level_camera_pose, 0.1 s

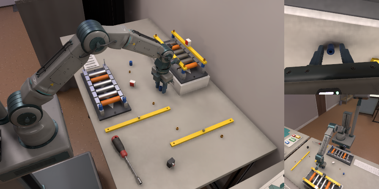R 103 826 843, 0 100 0, 61 0 -79, 40. Base. Camera 843, 0 72 69, 100 -1 0
R526707461500600500561500421040 B500500500

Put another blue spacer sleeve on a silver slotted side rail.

R526707461500600500561500421000
